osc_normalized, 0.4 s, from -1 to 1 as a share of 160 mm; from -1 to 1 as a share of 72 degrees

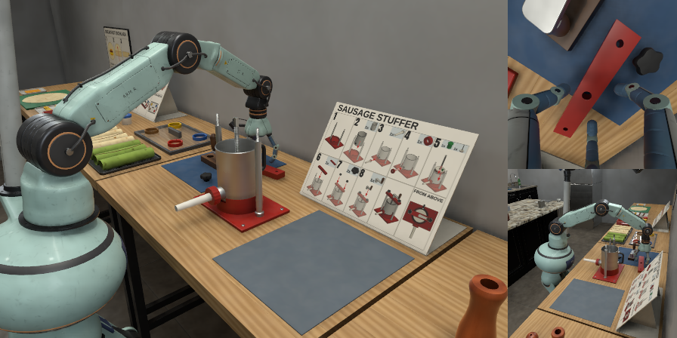R 625 109 44, -1 0 -100, 99 12 -1, 74, tips 0 -45 147, 39 23 147, -39 22 147. Base. Camera -196 -913 566, 57 72 -40, 78 -62 -3

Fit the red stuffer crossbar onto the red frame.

[0.006, -0.004, -0.084, 0.000, 0.000, 0.000, 0.05, 0.000, 0.014, 0.001, -0.010, -0.003, 0.000, 0.010, 0.001, 0.006, 0.000, 0.000, 0.000]
